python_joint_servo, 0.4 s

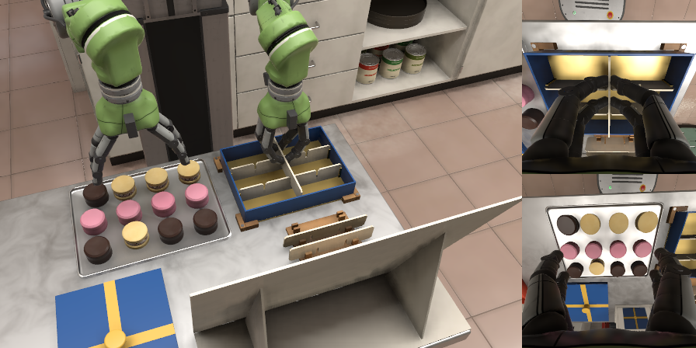R joints -12 -42 91 69 108 162 27, 400 -131 1011, 0 0 -100, -4 100 0, 126, tips 18 -74 147, 18 74 147, -18 74 147, -18 -74 147. L joints -12 -44 73 81 56 -143 -20, 372 135 933, 0 -1 -100, -3 100 -1, 0, tips 19 6 146, 18 -6 146, -18 -5 146, -18 7 146. Torso joints 775. Base. Camera 1014 -100 1630, -64 19 -75, 28 96 1
right.servo_j([-0.208, -0.730, 1.586, 1.198, 1.879, 2.824, 0.474])
right.gripper.move(0.126)
right.move_thumb(0.018, -0.074, 0.147)
right.move_index(0.018, 0.074, 0.147)
right.move_middle(-0.018, 0.074, 0.147)
right.move_ring(-0.018, -0.074, 0.147)
left.servo_j([-0.207, -0.760, 1.273, 1.418, 0.984, -2.494, -0.353])
left.gripper.move(0.000)
left.move_thumb(0.019, 0.006, 0.146)
left.move_index(0.018, -0.006, 0.146)
left.move_middle(-0.018, -0.005, 0.146)
left.move_ring(-0.018, 0.007, 0.146)
torso.move(0.775)
base.move(0.000, 0.000, 0.000)

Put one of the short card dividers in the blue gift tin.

left.servo_j([-0.207, -0.739, 1.216, 1.429, 0.945, -2.442, -0.392])
left.move_thumb(0.019, -0.016, 0.132)
left.move_index(0.018, 0.025, 0.124)
left.move_middle(-0.018, 0.026, 0.125)
left.move_ring(-0.018, -0.025, 0.124)
